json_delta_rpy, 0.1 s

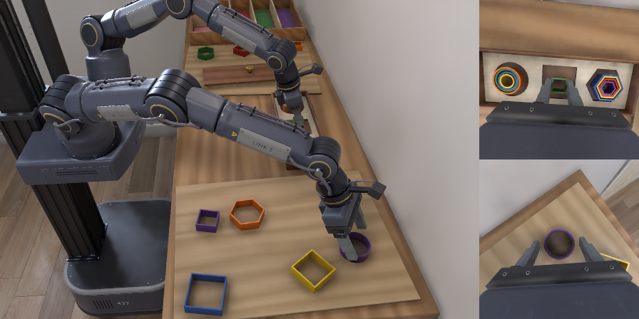R 712 -525 50, 40 -23 -89, -49 -87 0, 80. L 663 -75 48, 30 0 -95, 0 -100 0, 29. Base. Camera 435 -1019 750, 4 74 -67, 100 -6 -1

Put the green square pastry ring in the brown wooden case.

{"right": {"position": {"x": -0.3, "y": -0.4, "z": -3.1}}, "left": {"position": {"x": -0.7, "y": 0.3, "z": -2.4}, "grip": 0.22}}
